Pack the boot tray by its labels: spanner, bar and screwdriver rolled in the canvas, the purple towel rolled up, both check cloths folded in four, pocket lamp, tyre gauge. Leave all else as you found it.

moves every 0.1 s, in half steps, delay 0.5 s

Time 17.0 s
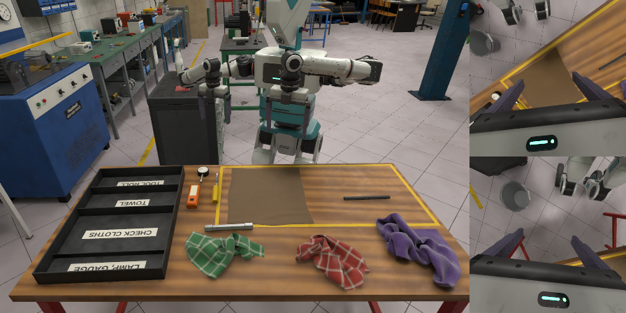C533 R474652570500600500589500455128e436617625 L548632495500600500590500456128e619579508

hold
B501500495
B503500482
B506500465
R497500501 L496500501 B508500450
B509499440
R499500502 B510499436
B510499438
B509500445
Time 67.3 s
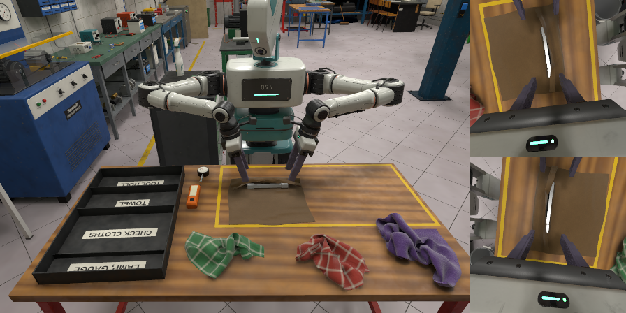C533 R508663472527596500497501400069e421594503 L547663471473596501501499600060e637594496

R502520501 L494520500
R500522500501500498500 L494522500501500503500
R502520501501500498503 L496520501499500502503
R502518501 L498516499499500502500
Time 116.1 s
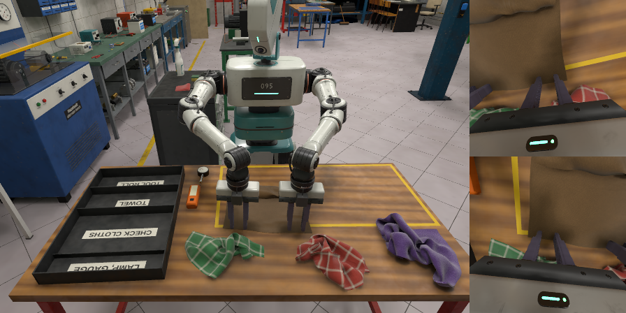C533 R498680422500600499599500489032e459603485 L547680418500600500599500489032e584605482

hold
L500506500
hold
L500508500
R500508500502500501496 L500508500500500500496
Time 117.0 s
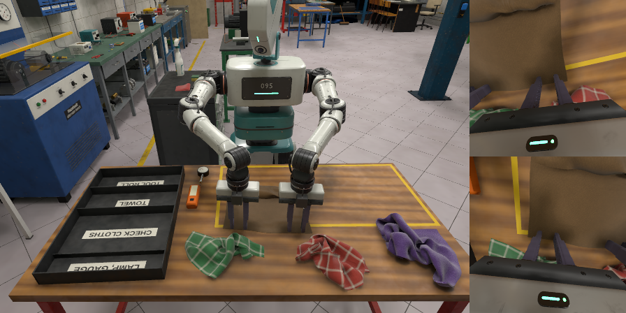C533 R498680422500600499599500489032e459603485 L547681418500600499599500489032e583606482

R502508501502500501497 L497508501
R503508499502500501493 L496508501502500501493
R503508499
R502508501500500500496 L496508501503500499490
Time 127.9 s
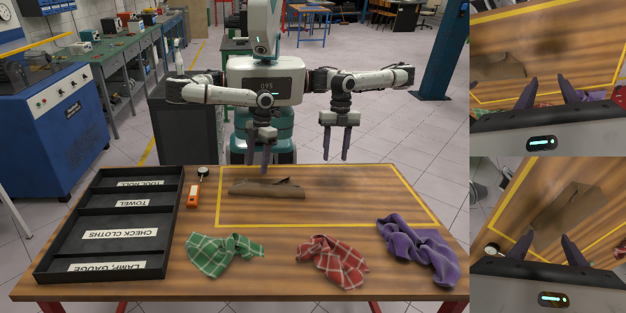C533 R518660477490598485552492415074e450585489 L590646468499598478600500495053e655587517

R513498485504530493504 L539488479504498499503
R513498487504528493500 L532490481503498499500
R510498489504526493504 L528492484503498499500
R507500492504524495500 L521494488
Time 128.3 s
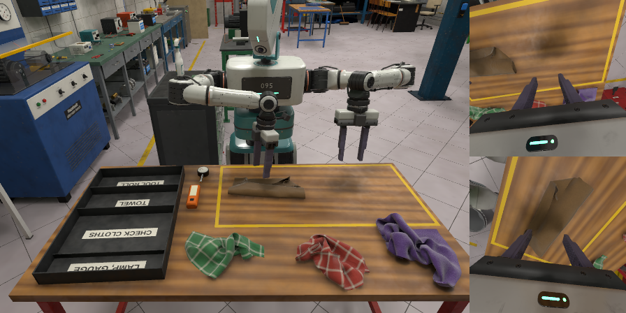C533 R522659472493599492527495404083e452586488 L600642461499598481600500496056e658588520

R504500493504520495500 L515496492503500499500
R503500497503512497500 L508498496
R501500498 L501498498500498500504
L500500500
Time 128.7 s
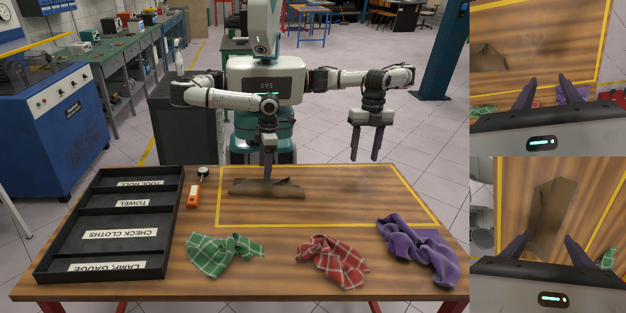C533 R525659469496600497507497400091e454587487 L608640457500599484600500497059e658588521

hold
hold
hold
L500500500500500500497
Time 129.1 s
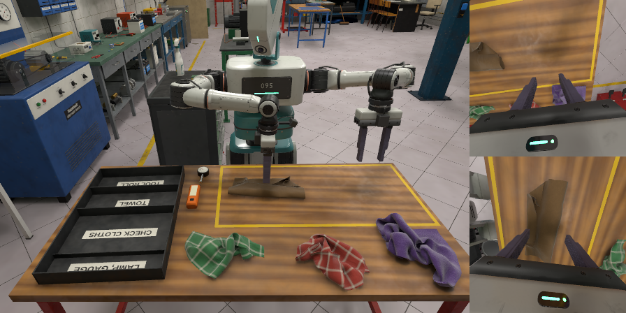C533 R526659467500600501490501401095e453588487 L612639455500599486600499498059e658588520

hold
hold
R499512497497500501495 Le497508497
R499526496496500501491
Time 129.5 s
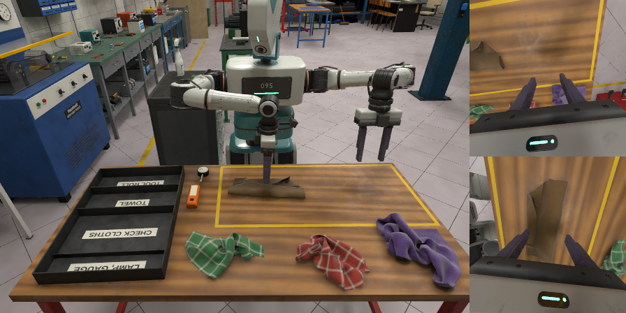C533 R526659467500600501489501401095e454588487 L612639455500599486600499499063e658588520

R502536494494500500500
R502542494494502500495
R502542494494500500500
R501538496496500501500
R503530499
R502524501
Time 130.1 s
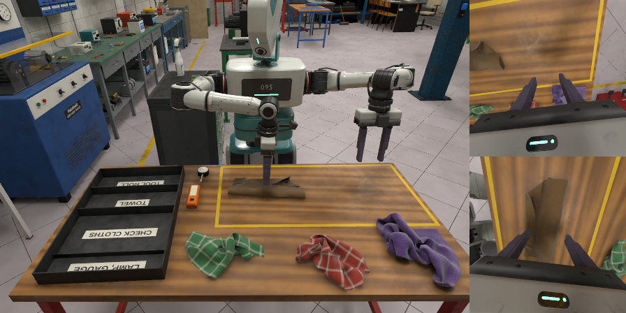C533 R526661467499600500489500401093e454590487 L612639455500599486600499499060e657589520

R499522502
R499520502
R498518499
R498516499
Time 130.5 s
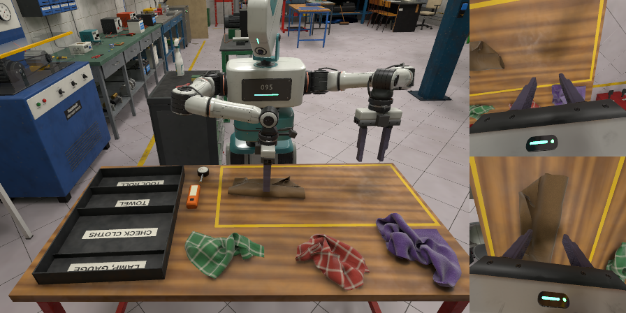C533 R527671466499600495489495401080e454594486 L612639455500599486600499499060e657589520

R500512500
R500508500
hold
hold
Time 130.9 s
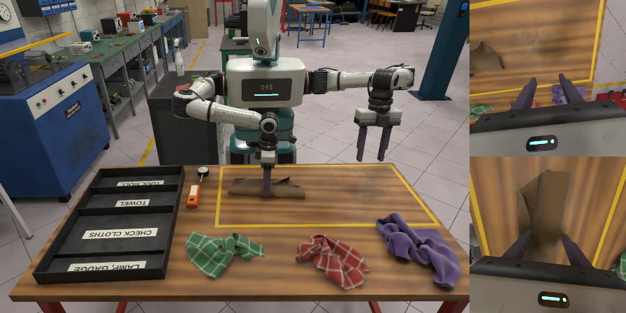C533 R527676466499600495489495401080e454597486 L612639455500599486600499499060e657589520

hold
R500500500500500500497
hold
hold
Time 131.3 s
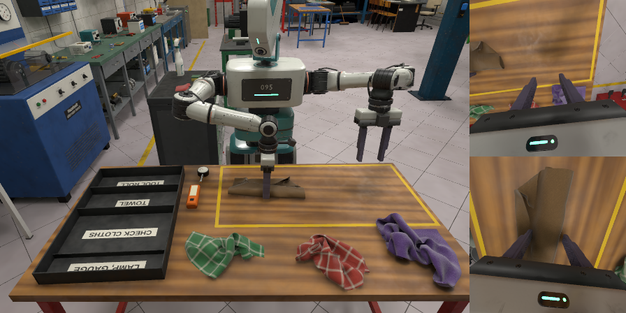C533 R527678466499600495489495401080e454598486 L612639455500599486600499499060e657589520

hold
R499500502500500500497
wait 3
R500500500500500500497
hold
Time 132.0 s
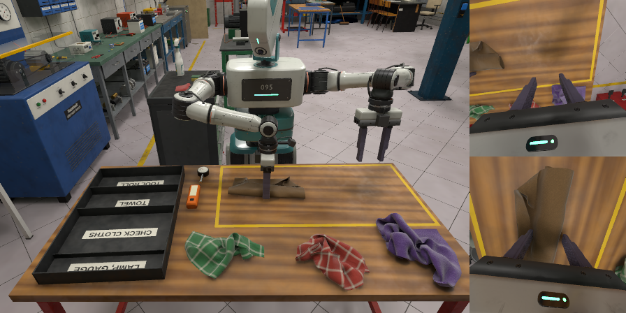C533 R527679466499600495489495401077e454598486 L612639455500599486600499499060e657589520

R502502501500500500497
hold
R500502500500500500497
hold
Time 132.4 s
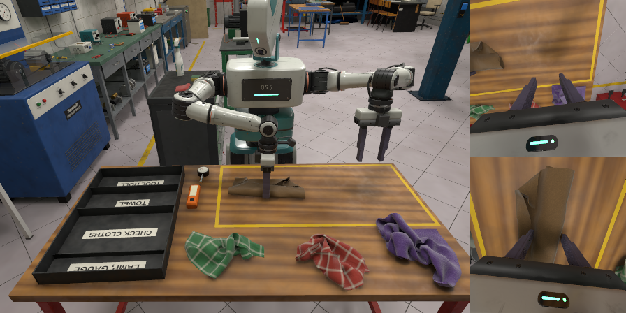C533 R527679466499600495489495401074e454598486 L612639455500599486600499499060e657589520

R499500502500500500497
hold
R500500500500500500497
hold
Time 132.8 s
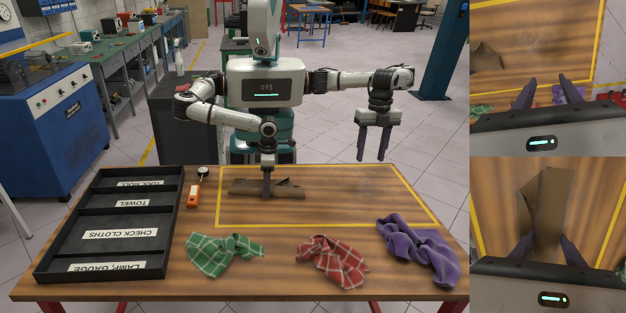C533 R527679466499600495489495401068e455598486 L612639455500599486600499499060e657589520

R500500500500500500497
hold
R500500500500500500497
hold
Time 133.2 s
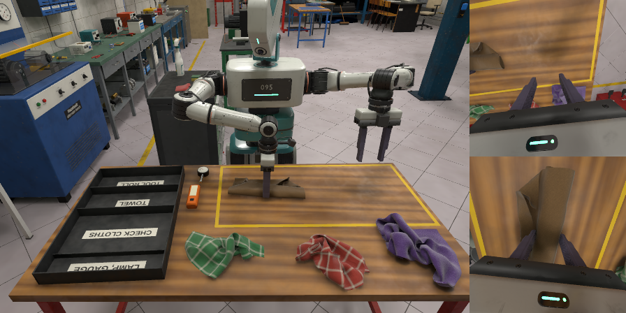C533 R527679466499600495489495401060e454598486 L612639455500599486600499499060e657589520

hold
hold
R500502500500500500497
hold
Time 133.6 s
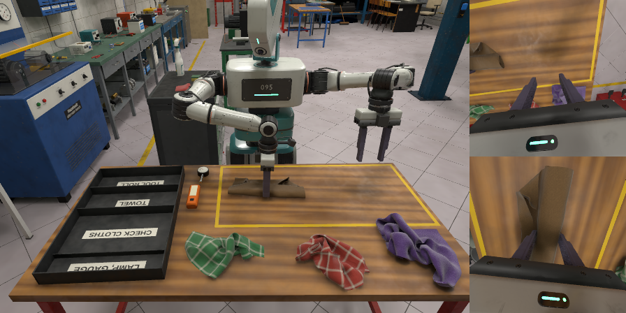C533 R527679466499600495489495401058e454598486 L612639455500599486600499499060e657589520

R500502500500500500497
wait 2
R500498500502500501496
R500494500
R500492500502498501496
R500486500
R499482502502500501496
R499480502
